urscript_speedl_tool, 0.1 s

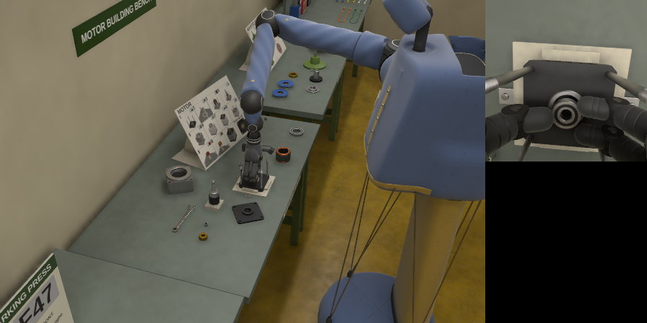R 47 1273 1761, 2 100 4, -31 4 -95, 21, tips 0 -24 159, 15 20 160, -15 20 160. Base. Camera 1319, 0 56 83, 100 0 0

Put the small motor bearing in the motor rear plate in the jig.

speedl(in_tool([0.006, -0.002, 0.025, 0.00, 0.00, 0.00]), a=5)
rq_move(244)
set_thumb([0.000, 0.000, 0.000])
set_index([0.000, 0.000, 0.000])
set_middle([0.000, 0.000, 0.000])
set_base([0.000, 0.000, 0.00])
